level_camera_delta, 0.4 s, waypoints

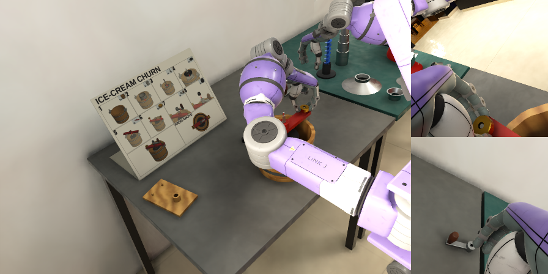R 288 596 1130, 0 100 0, -42 0 91, 47, tips 15 16 124, 24 77 125, 7 78 125, -10 40 66. L 213 614 891, 0 100 0, -98 0 -22, 19, tips 16 -30 124, 24 -64 125, 6 -64 125, -10 -43 56. Base. Camera 1557, -9 61 79, 99 14 0

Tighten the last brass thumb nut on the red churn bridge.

R499499500500500500501t499499500i500500500m500500500r500500500 L500500500500500500512t500508500i500493500m500492500r500500502 B501500500
